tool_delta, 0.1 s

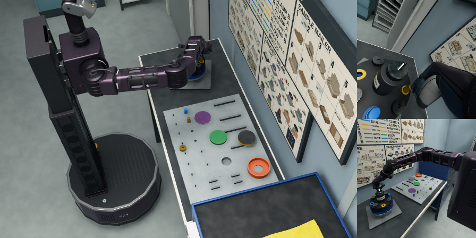R 17 1438 1522, 0 100 4, 39 -4 92, 0, tips 18 37 67, 15 39 104, 5 37 62, -8 34 56, -19 32 50. Base. Camera 1577, -5 78 62, 100 7 0

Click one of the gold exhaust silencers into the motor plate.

R501498509501500500500t500500500i500501500m500500500r500500500l500500500
